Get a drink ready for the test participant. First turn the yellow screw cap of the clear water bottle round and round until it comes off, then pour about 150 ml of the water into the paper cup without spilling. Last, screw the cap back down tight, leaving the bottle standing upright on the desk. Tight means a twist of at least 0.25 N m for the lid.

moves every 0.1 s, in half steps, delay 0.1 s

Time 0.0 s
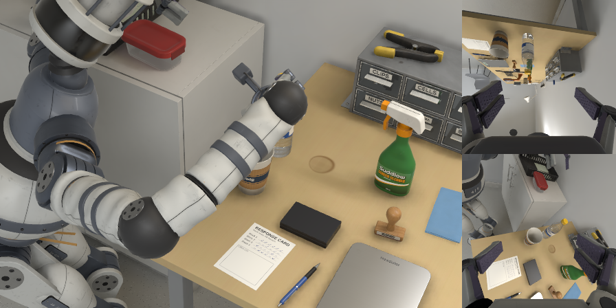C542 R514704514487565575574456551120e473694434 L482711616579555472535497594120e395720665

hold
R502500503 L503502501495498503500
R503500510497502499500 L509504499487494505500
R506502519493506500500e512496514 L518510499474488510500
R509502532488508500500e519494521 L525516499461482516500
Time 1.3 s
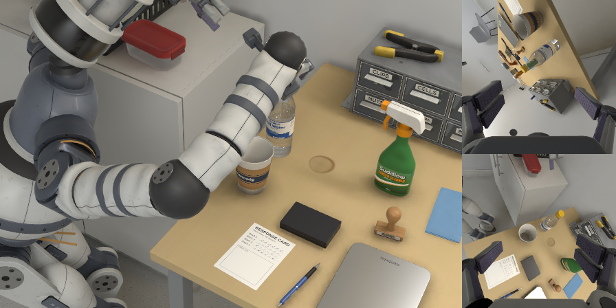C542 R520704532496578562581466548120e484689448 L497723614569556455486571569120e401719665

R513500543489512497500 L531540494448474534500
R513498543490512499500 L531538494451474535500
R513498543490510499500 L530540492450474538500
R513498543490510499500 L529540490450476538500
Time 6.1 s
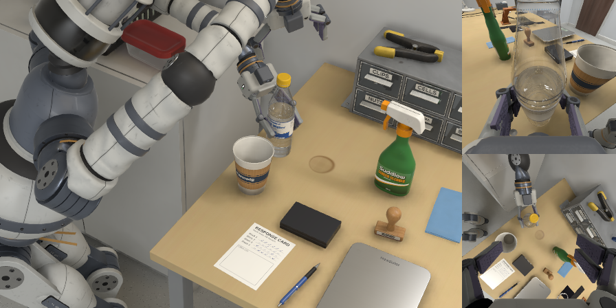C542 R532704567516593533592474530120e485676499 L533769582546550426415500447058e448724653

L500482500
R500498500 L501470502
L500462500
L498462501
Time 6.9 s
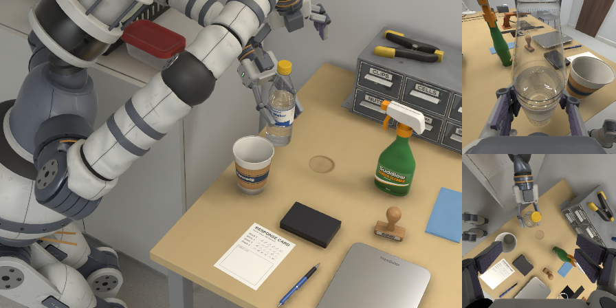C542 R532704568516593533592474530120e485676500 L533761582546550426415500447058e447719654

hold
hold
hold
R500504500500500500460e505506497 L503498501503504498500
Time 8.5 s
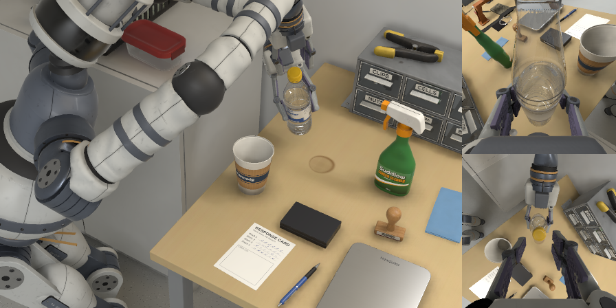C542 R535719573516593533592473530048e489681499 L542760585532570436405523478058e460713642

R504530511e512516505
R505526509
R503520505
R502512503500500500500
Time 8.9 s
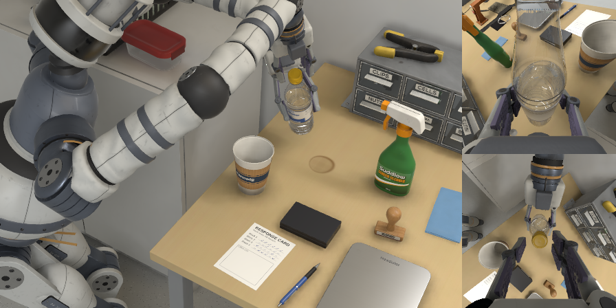C542 R536725575516593533592473530048e491684500 L543760586532571437405524479058e460713642

hold
R501502502
hold
hold
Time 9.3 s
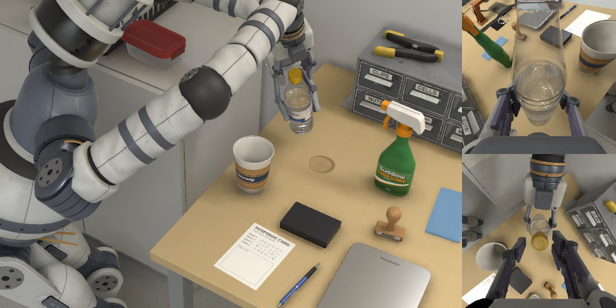C542 R536727576516593533592473530049e491685500 L543760586532571437405524479058e460713642

hold
R498500501500500500472
hold
R500500500
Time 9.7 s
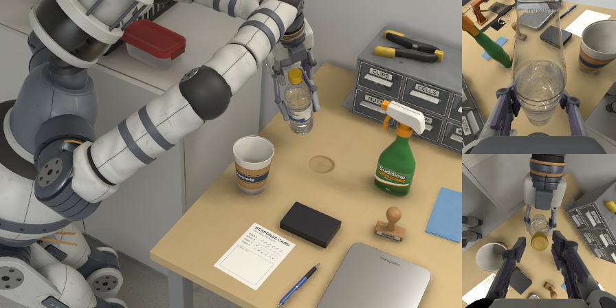C542 R536727576516593533592473530049e491685500 L543760586532571437405524479058e460713642

hold
hold
hold
R499500498498490497500
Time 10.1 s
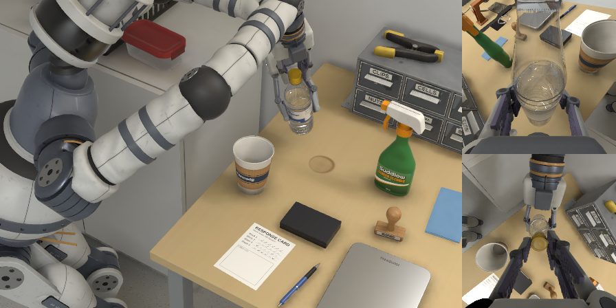C542 R536727576516593533592473530030e491685501 L543760586532571437405524479058e460713642

R499500498494470490500
R498500501491442480500
R498500501486416471500
R500500500483402466500e509514499
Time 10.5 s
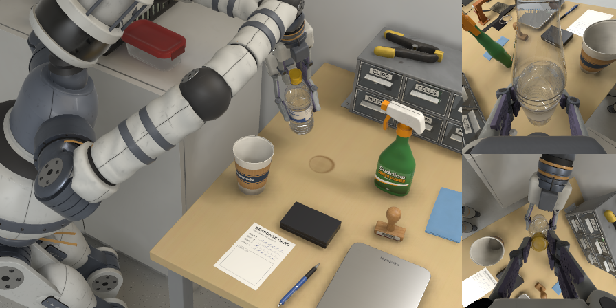C542 R536727576516593534582468547030e491685500 L543760586533570437406525478058e460713642

R500500500482398464500
R500500500482398464500
R500500500482400464500e508514498
R498498501485400465500
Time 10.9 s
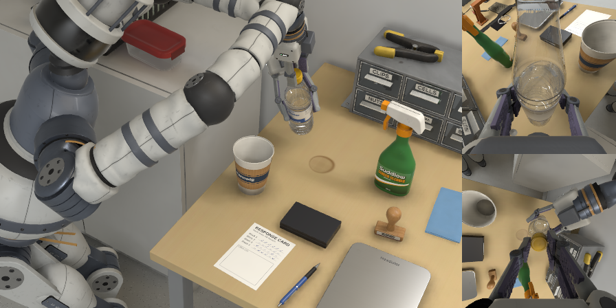C542 R537727576516593533522464591030e493687500 L543760586532571437405524479057e460714642

R500500500483400466500
R500500500482400464500
R498500501484400463500e508512498
R497500499484400463500
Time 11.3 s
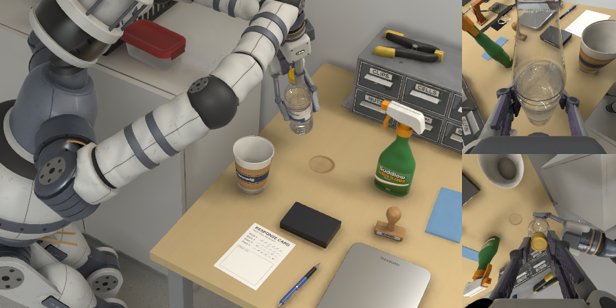C542 R537727576516593533450479584030e494689500 L543760586532571437405524479057e460713642

R500500500482400464500 L500498500501500502500
R500498500482398464500 L500498500
R498500501482398464500e506512503
R497500499482400464500
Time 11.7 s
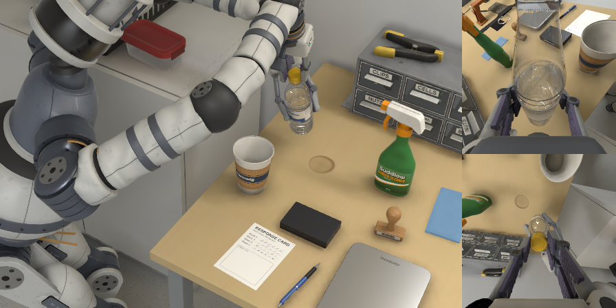C542 R537726576516593533405506530030e495691500 L543760586532571437405524479057e460713642

R497500499482400464500
R497500499483400466500
R497500499482400464500e505510501
R498498501482400464500
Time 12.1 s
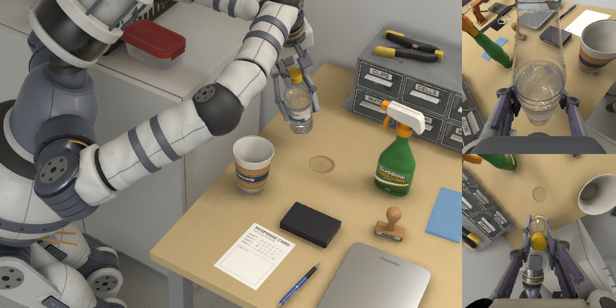C542 R536726576516593533413530460030e496693500 L543760586532571437405524479057e460713642

R499498498482398464500
R499498498483400466500
R499496498482400464500e503510501
R497496499482398464500
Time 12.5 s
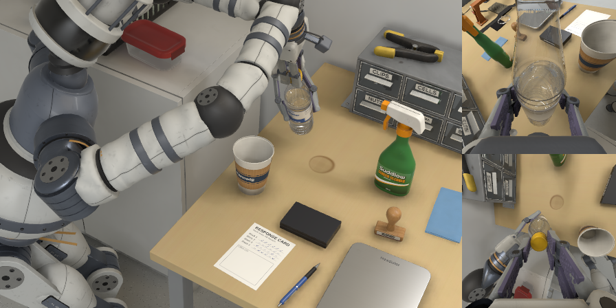C542 R536726575516593533470537412030e497694500 L543760586532571437405524479057e460713642

R497496499482400464500
R498494497484410468500
R498494497488428475500
R499496498493452483500
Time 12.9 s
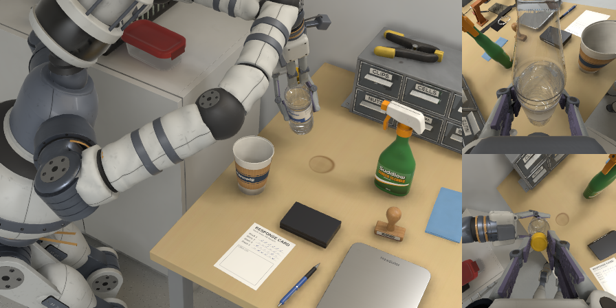C542 R536726575516593533542524412030e497695500 L543760586532571437405524479057e460713642

R500500500498478492500
hold
R500500500500500500500
hold
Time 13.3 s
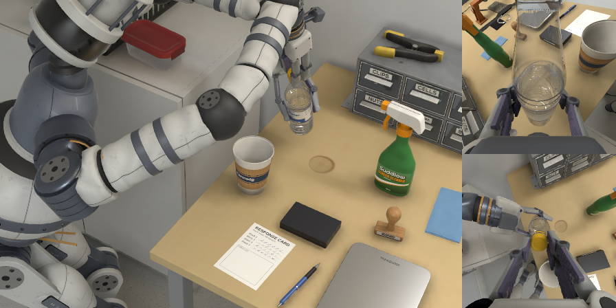C542 R536725575516593534561517423030e497695500 L543760586531571437405523479057e460713641

hold
R498492497
R496484493e500498500
R496468489
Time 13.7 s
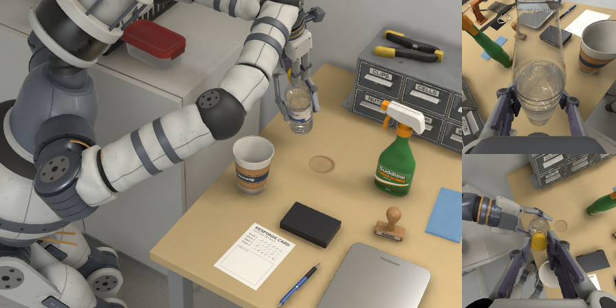C542 R536725575516593533561517423030e497695500 L543760586531571437405523479057e460713641

R495458484
R497450479 L498496501502502496500
R499454475 L497498499504502495500
R506460474 L497498499509504495500
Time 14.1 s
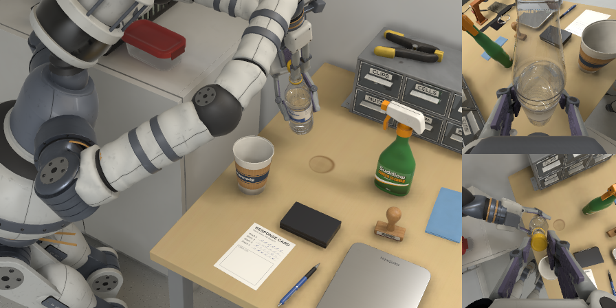C542 R535717572516593534561517423030e496692499 L543760586532571437405524480057e460713642

R508466477 L497498499514504492500
R506476483 L497498499518506487500
R506484490 L495498499522508485500
L495500499523510484500
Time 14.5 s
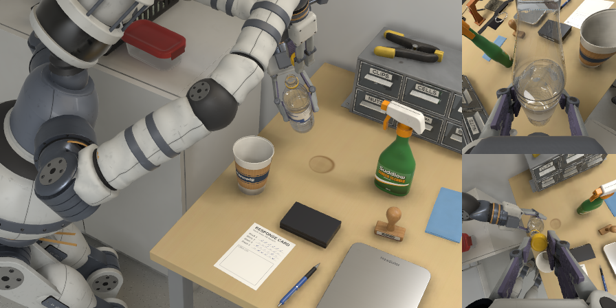C542 R536710567516593534561518423030e494688498 L542760585534574443406532485057e459711642

L494500497525510483500
L494500497526508485500
R499500498 L494500497526508485500
L494502494526508485500
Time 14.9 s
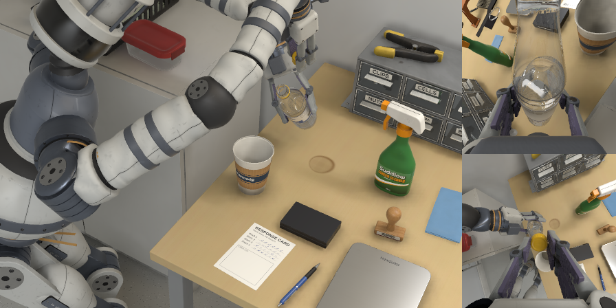C542 R537709567516593533561517423030e493688499 L541761585540579454410544497057e458705641

L494502494526508485500
L493502492529508486500
L493504492529508486500e501466478
L493504492527506487500e503470477
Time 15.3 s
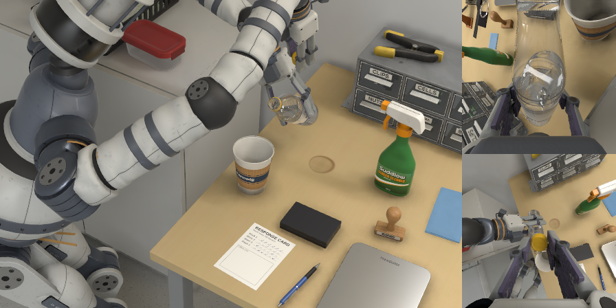C542 R537709566516593533561517423030e493688499 L540762584546582467416552512057e458698638

L495504491526506485500
L495504491527506487500
L495504491524504489500
L494504494520502491500
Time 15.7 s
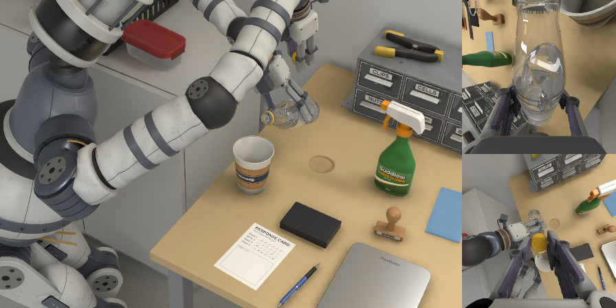C542 R537709566516593533561517423030e494688498 L539763582554582480422557526057e459692632

L494502494516502491500
L497502495511502496500
L498500497508502498500
hold
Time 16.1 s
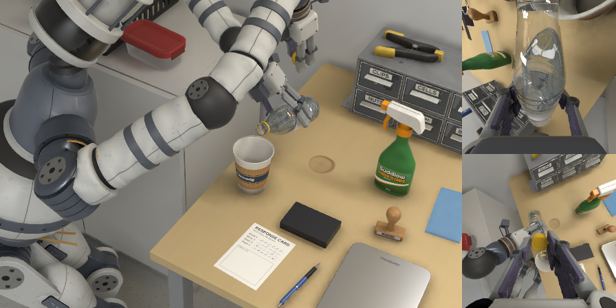C542 R537709566516593533561517423030e494688498 L538764581558581489426558534057e459688628

hold
hold
hold
hold
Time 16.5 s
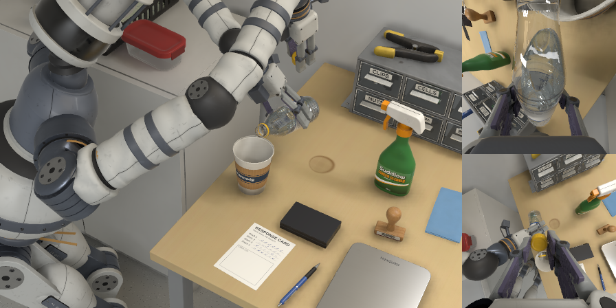C542 R537709566516593533561517423030e493688498 L538764580558581490426558535057e460688627

hold
hold
hold
hold
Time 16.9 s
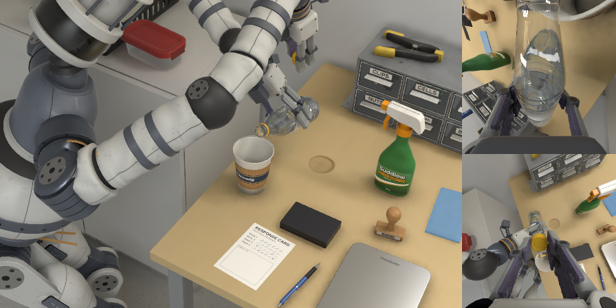C542 R537709566516593533561517423030e493688498 L538764580558581490426558535057e460688627

L501492502508500493500
L502484503514500488500
L502480503517500486500
L501480502518500487500e499490487
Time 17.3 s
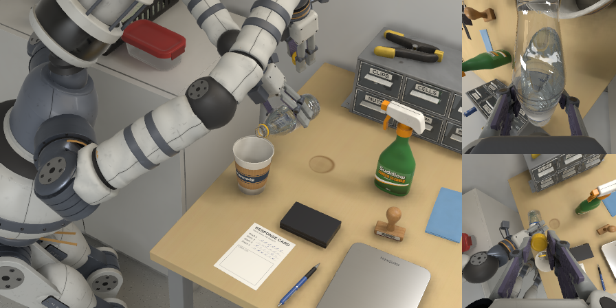C542 R537709566516593533561517423030e494688498 L539763581561579493429559538057e459686626

L501482502516500488500e500496493
L501482502513500490500e502502499
L500484500509500492500e501502502
L498490501506500494500e502506503
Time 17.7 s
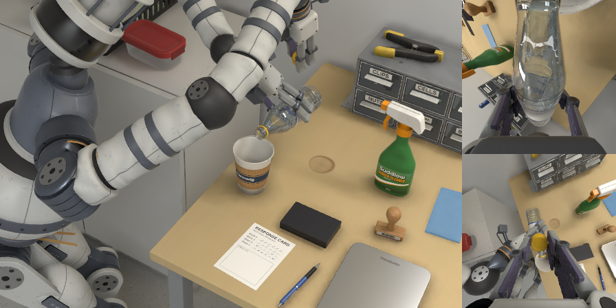C542 R537709566516593533561517423030e493688499 L539759581568573502434560544057e459685624

L500494500e501508509
L500496500502500499500e502510508
L500496500e503508505
L500496500502500499500
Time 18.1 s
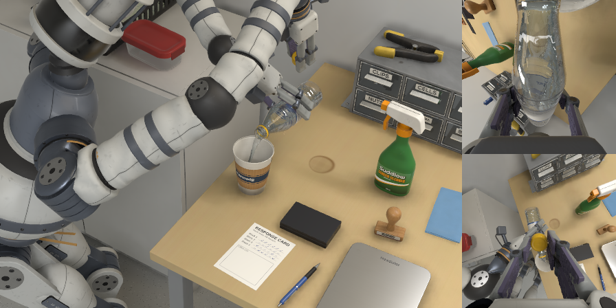C542 R537709566516593533561517423030e493688498 L539758581570572504435561546057e460687625

L500496500
L497498499502500499500
hold
L500496500502500499500
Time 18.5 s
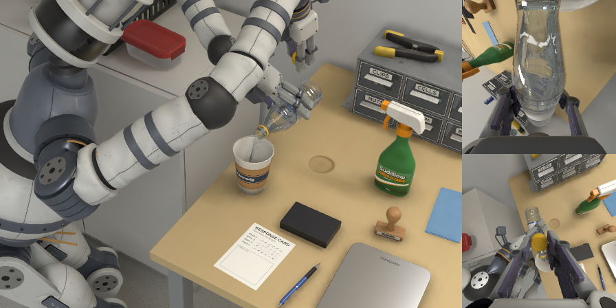C542 R537709566516593533561517423030e494688498 L539758581570571505435561546057e460687625

L500496500
hold
L499498498502500499500
L500496500
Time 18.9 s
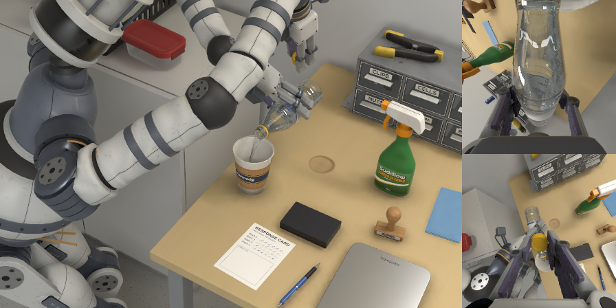C542 R537709566516593533561517423030e494688498 L539757581570571505436560547057e460687625

hold
hold
L500496500501500497500
hold
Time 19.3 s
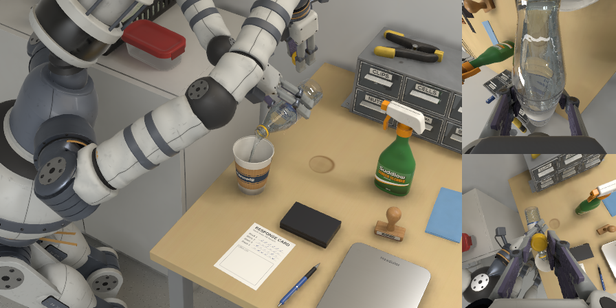C542 R537709566516593533561517423030e494688498 L539757581571570506436560547057e460686625

L497498499502500499500
L498498501e503510505
Le503514510
L500496500
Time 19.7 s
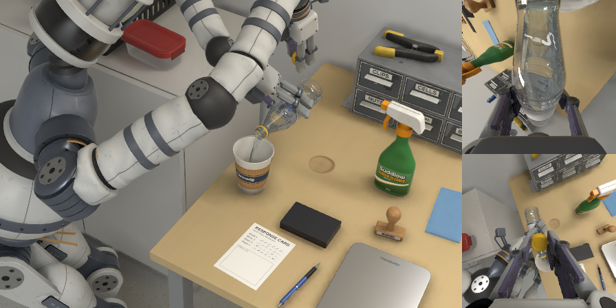C542 R537709566516593533561517423030e493688498 L539757581571570507437561548057e460687625

L500496500502500499500
hold
hold
L500498500
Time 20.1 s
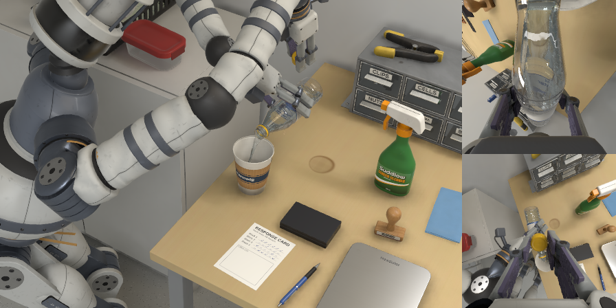C542 R537709566516593533561517423030e493688498 L539756581572569507437560548057e460688626

L499496498501500497500
hold
hold
hold
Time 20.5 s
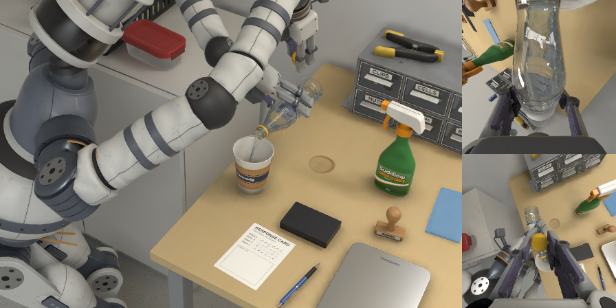C542 R537709566516593533561517423030e493688499 L539756581572569507437561549057e460688626

L500498500
L500498500502500499500
hold
L498498501
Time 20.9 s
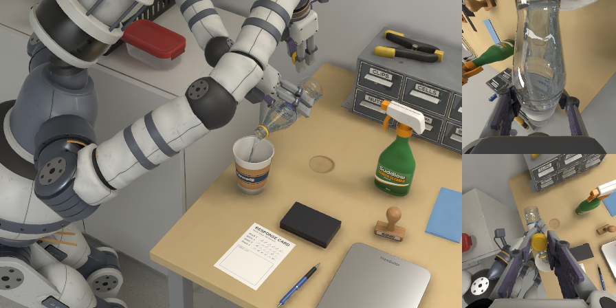C542 R537709566516593533561517423030e493688498 L539756581573568508438561549057e460688626

hold
hold
L499498498502500499500
L499498498500500500500
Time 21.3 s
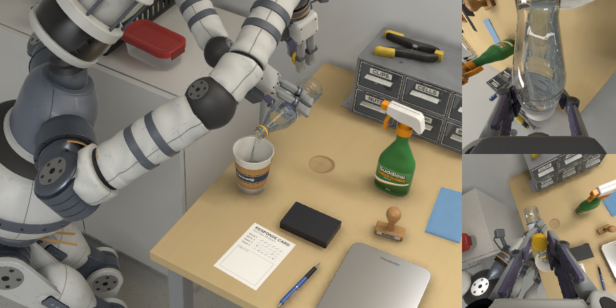C542 R537709566516593533561517423030e493688498 L539756581573568508438561549057e460687626

L500506500496500505500
L501516502487500510500
L500526500481500515500
L499528498478500517500
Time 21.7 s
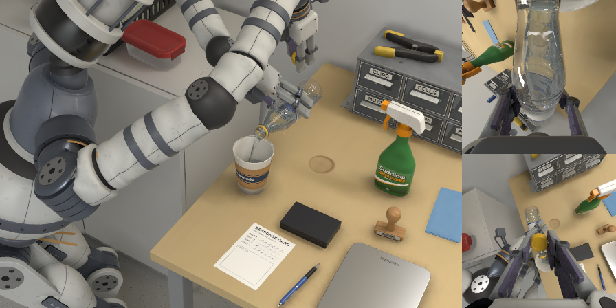C542 R537709566516593533561517423030e493688498 L539757581571571506436560547057e460688626

L499520498484500512500
hold
L498498501
hold
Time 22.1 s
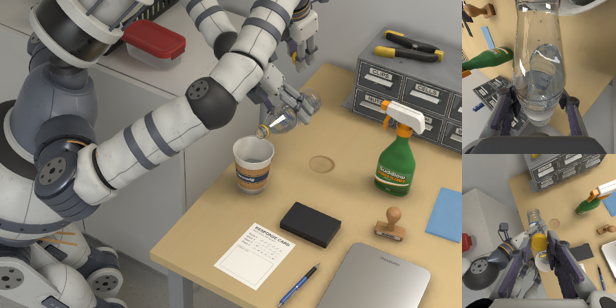C542 R537709566516593533561517423030e493688498 L539761581564576497431560540057e460692629

hold
hold
hold
hold
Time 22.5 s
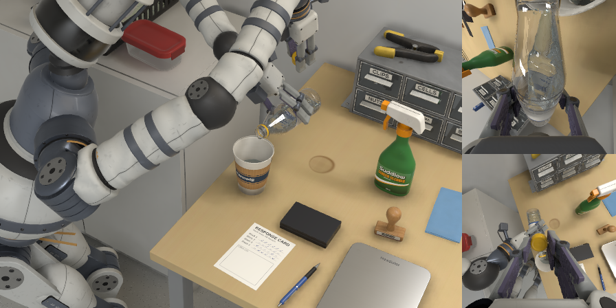C542 R537709566516593533561517423030e493688499 L539761581565576497431560540057e460691630

hold
hold
hold
hold
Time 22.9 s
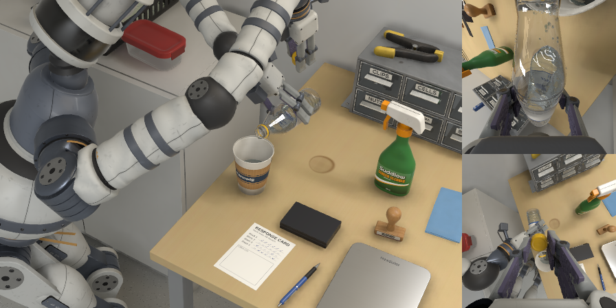C542 R537709566516593533561517423030e493688499 L539761581565576498431560540057e460691630

hold
hold
hold
hold
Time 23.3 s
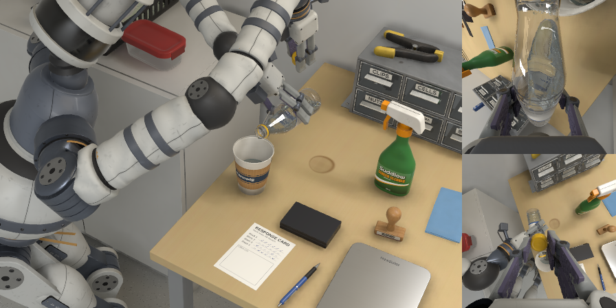C542 R537709566516593533561517423030e493688499 L539761581565576498431560540057e460691630

hold
hold
hold
hold
